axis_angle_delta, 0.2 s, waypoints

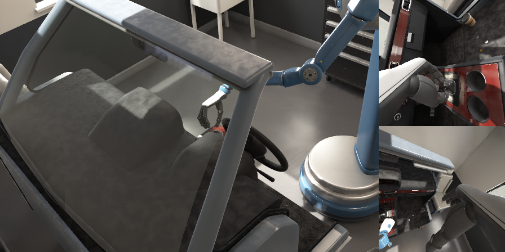R 842 4 1772, 0 0 -100, 100 0 0, 136, tips 21 -15 175, 30 148 177, 6 149 178, -18 150 173, -40 147 146. L 850 263 933, -2 53 -85, -100 1 3, 38, tips 21 -50 177, 30 -109 178, 6 -111 178, -18 -93 173, -39 -88 155. Camera 672 2043 2513, 13 -74 -66, -99 -6 -13

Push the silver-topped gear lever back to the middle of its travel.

right position: 0.0 0.1 0.0
left position: 0.4 0.6 -2.4; rotation: -0.86 -0.35 0.38 2.7; gripper: 2.8; thumb: 0.0 0.0 0.0; index: 0.0 1.1 0.0; middle: 0.0 1.1 0.0; ring: 0.0 1.1 0.0; little: 0.0 0.3 0.0
